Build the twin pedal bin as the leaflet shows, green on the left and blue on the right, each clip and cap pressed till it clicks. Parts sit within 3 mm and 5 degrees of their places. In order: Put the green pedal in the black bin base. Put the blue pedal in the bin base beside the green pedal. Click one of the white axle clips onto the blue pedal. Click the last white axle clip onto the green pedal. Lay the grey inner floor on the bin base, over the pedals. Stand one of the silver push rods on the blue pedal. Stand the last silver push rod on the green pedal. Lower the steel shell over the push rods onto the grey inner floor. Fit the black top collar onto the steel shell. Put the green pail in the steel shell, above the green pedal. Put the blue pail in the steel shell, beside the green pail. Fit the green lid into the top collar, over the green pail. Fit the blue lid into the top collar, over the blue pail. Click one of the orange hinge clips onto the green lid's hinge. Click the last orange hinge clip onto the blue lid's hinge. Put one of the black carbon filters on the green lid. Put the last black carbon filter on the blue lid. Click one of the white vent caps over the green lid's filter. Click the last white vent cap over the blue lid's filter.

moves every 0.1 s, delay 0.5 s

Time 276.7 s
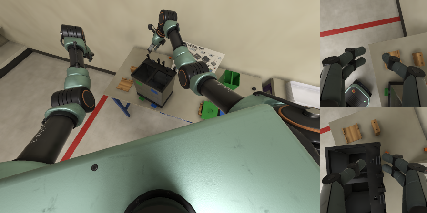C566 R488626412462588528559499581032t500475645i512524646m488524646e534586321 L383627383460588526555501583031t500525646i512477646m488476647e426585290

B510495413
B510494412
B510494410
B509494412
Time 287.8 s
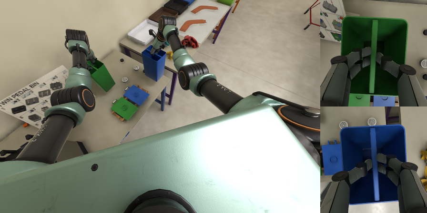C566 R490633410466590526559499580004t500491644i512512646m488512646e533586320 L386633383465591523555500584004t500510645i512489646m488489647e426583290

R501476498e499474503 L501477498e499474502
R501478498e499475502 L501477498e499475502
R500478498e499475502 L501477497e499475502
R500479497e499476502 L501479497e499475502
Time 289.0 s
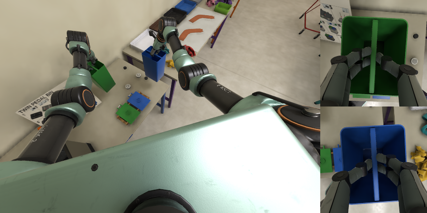C566 R490634410466590526559499580004t500491645i512512646m488512646e533587320 L386635383465591523555500584004t500510645i512489646m488489647e426585290

R504493497500503500500 L501493496500501500500
R506489498500505500500 L501488496500503500500
R509484499500508500500 L501484496500504500500
R511481499501510500500 L502481496500505500500
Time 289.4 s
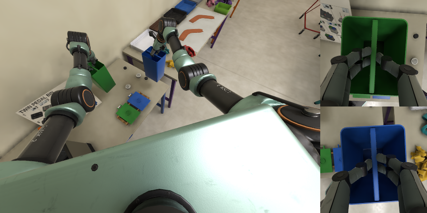C566 R490634410466591526559499580004t500491645i512512646m488512646e533587319 L386635383465591523555500584004t500510645i512489646m488489647e426584290

R513479499501511500500 L502478496500506500500
R513478499500512500500 L502477496500506501500
R513478500500512499500 L502478496500506501500
R513479500500512499500 L502480496500506500500
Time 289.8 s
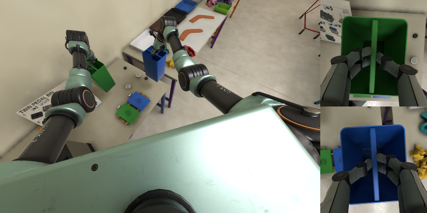C566 R491633410467591527562499578004t500491645i512512646m488512646e534588319 L386633383465591523557500582004t500510645i512489646m488489647e426585290

R513478500500512500500 L501478497500506500500
R512478500500512500500 L501477497499506500500
R512478499500512499500 L502477496499506500500
R512478499500512499500 L502478496500506500500
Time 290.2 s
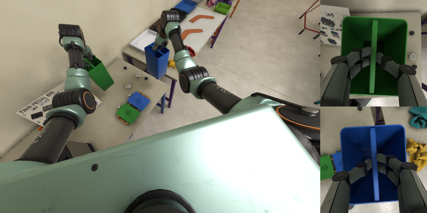C566 R495625411472590532574499567004t500491645i512512646m488512646e535590318 L387625382467591526563501578004t500510645i512489646m488489647e426586289

R512477499500512500500 L502478496500506500500t500479489i500517492m500519491
R513478499500512500500 L502478496500506500500
R514478500500512499500 L502478497500506500500
R514479500500512499500 L503479497500506500500
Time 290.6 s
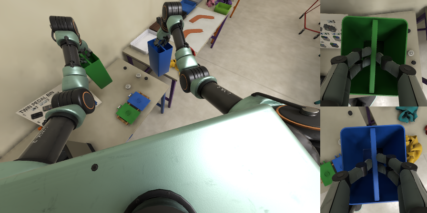C566 R501617412478591536584498554004t500491645i512512646m488512646e535590318 L387618382469591528569501572004t500510645i512489646m488489647e425586289

R513478500500512500500 L502478497500505500500
R513479499500512500500 L502478496500506500500
R513478499501512499500 L501477496500506500500
R513478499501512499500 L501478496499506500500
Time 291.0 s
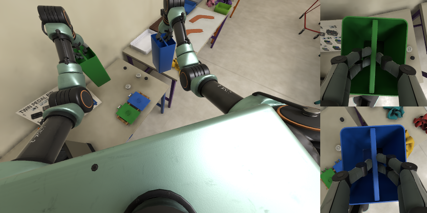C566 R506608412486591540593498536004t500491645i512512646m488512646e535587320 L388608381472591531576502565004t500510645i512489646m488489647e424584290

R512477500500512499500 L501477496499506500500
R512479500500512500500 L501478496500506500500
R511482499500510500500 L501482496500505500500
R509485498500508500500 L502485497500503500500
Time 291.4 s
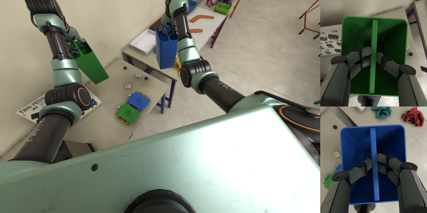C566 R511600413494591541598497520004t500491645i512512646m488512646e535584322 L389600380474591533581502558004t500510645i512489646m488489647e423582291

R507489498500505499500 L503489497500502500500
R505493498500503499500 L502493497500502500500
R502496498
hold
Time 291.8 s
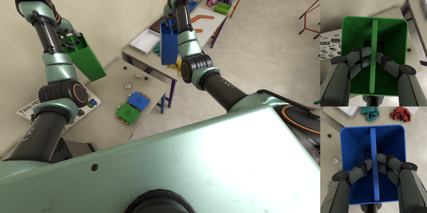C566 R516592414501591542600497505004t500491645i512512646m488512646e535580324 L389593380477591534585502552004t500510645i512489646m488489647e421579292

R500498498t500519490i500483492m500482492
hold
B499501500
B495503501
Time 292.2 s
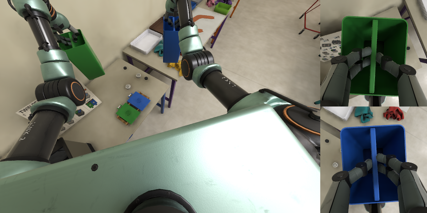C566 R519588414505591542600496496004t500491645i512512646m488512646e535577325 L390589379478591535587502548004t500510645i512489646m488489647e421577292

L501497497 B488506503
B481511505
B474515507
B466519509
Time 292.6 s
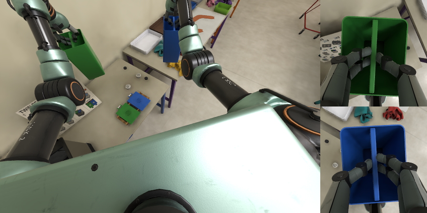C566 R519588414506591542600496496004t500491645i512512646m488512646e535577325 L389588379478591535588502548004t500510645i512489646m488489647e421577292

B460522511
B455525512
B450528513
B446530514
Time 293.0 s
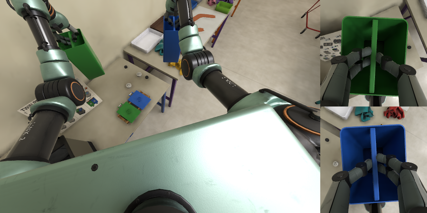C566 R519589413505591541600496496004t500491645i512512646m488512646e533577321 L389588378478591535588503548004t500510645i512489646m488489647e419577288

B442532515
B440533516
B436535517
B435536518
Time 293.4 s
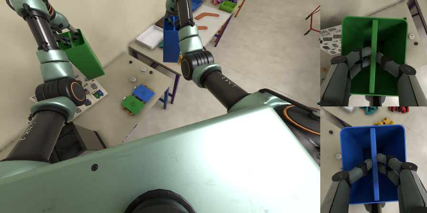C566 R519588413505591542600496496004t500491645i512512646m488512646e535577324 L390588379478591535588502548004t500510645i512489646m488489647e421577292

B434536518
B436536517
L501499499 B437535517
B439534516
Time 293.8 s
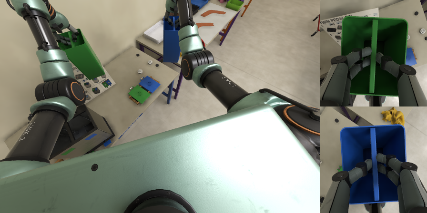C566 R519588414505591542600496496004t500491645i512512646m488512646e533577320 L390588379478591535588502548004t500510645i512489646m488489647e419577287

B442532515
B445531515
B448528514
B455525512
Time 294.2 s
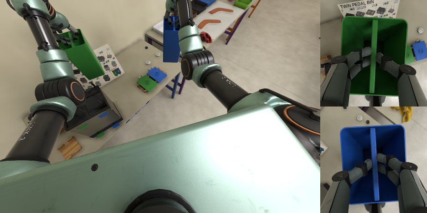C566 R519588414506591542600496496004t500491645i512512646m488512646e535577325 L390588379478591535588502548004t500510645i512489646m488489647e421577293

B460522511
Lt500480490i500518491 B466520509
B472516507
B480512505
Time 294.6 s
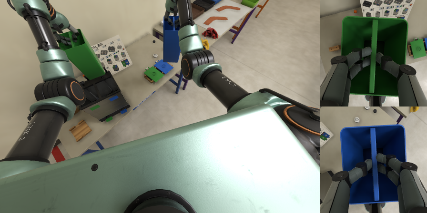C566 R519588414506591542600496496004t500491645i512512646m488512646e535577325 L389588380478591535588502548004t500510645i512489646m488489647e421576293

B486507504
hold
hold
hold
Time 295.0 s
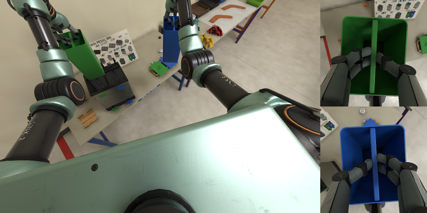C566 R519588415506591542600496496004t500491645i512512646m488512646e535577325 L389588380479591535588502548004t500511645i512489646m488489647e421576292

hold
hold
hold
hold
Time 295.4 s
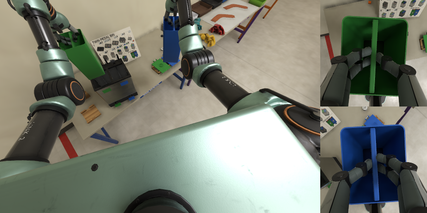C566 R519588415506591542600496496004t500491645i512512646m488512646e536577326 L389588380479591535588502548004t500511645i512489646m488489647e421576294

hold
hold
hold
hold
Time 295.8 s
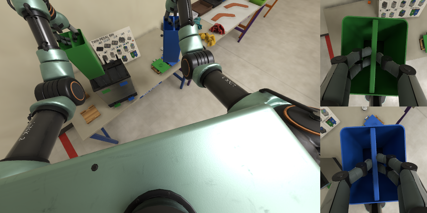C566 R519588414505591542600496496004t500491645i512512646m488512646e535577324 L389588379478591535588502548004t500511645i512489646m488490647e421577292

L501502497
L500507495
L500513495500499500500
L499518495
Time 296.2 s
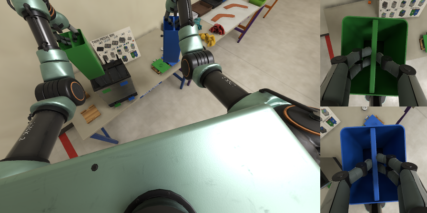C566 R519588414506591542600496496004t500491645i512512646m488512646e535577325 L390588379478591535588502548004t500511645i512489646m488490647e421577293

L500522496500499500500
L500523497
L500520498
L500516498
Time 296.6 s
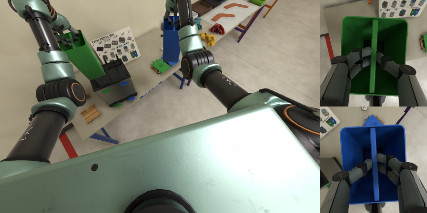C566 R519588414505591542600496496004t500491645i512512646m488512646e535577325 L389591379478591535588502548004t500511645i512489646m488490647e421579291

L501511498
L501506497
L501502498
hold
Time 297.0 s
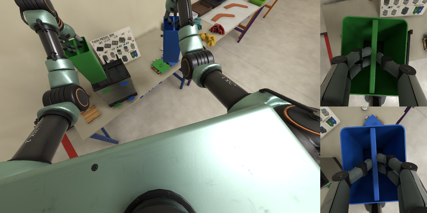C566 R519588414505591542600496496004t500491645i512512646m488512646e535577325 L389600378478591534587502549004t500511645i512489646m488490647e422585289

hold
Ri500482491m500482491
hold
hold
